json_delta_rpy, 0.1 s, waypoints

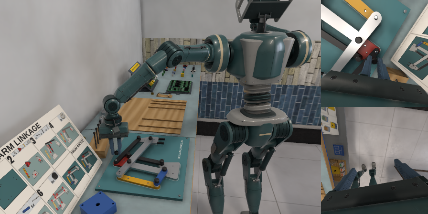R 537 -265 241, 0 0 -100, 0 -100 0, 110. L -216 716 64, -7 0 -100, 10 99 -1, 17. Base. Camera -1077 673 652, 90 -15 -42, -17 -99 -1

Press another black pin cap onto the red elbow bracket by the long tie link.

{"right": {"position": {"x": 0.1, "y": -0.1, "z": -0.4}}, "left": {"position": {"x": -15.2, "y": 2.7, "z": 0.1}, "rotation": {"roll": -0.2, "pitch": 0.4, "yaw": 1.3}, "grip": 0.08}}
